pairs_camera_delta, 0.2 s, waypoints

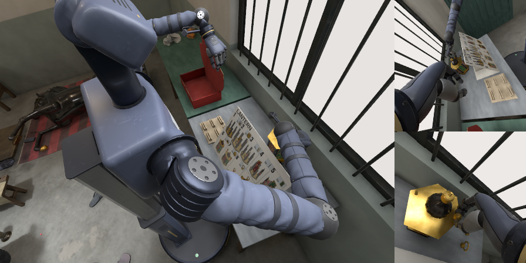R 438 67 857, 13 59 80, 94 -33 9, 14, tips 14 33 124, 24 62 125, 6 61 125, -10 40 60, -21 39 54. L 90 -310 903, 17 63 75, -50 -60 62, 7, tips 16 -31 125, 16 -62 126, 7 -44 74, -10 -40 66, -21 -39 60. Base. Camera 1733, -14 -59 -79

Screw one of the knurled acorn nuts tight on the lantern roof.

R: position x=+2 y=-1 z=-2 rotation rx=+2.9 ry=+14.9 rz=+19.8 grip=-14 thumb thumb_x=+2 thumb_y=+14 thumb_z=-5 index index_x=-1 index_y=-6 index_z=-2 middle middle_x=-1 middle_y=-7 middle_z=-3 ring ring_x=+0 ring_y=+1 ring_z=-3 little little_x=+0 little_y=+1 little_z=-2 | L: position x=+1 y=-1 z=+1 rotation rx=+0.0 ry=+0.4 rz=+0.3 grip=-1 thumb thumb_x=+0 thumb_y=+1 thumb_z=+0 index index_x=+1 index_y=-1 index_z=+0 middle middle_x=+0 middle_y=+0 middle_z=-1 ring ring_x=+0 ring_y=-1 ring_z=-1 little little_x=+1 little_y=+0 little_z=-1 | base forward=+0 left=+0 turn_left=+0.0
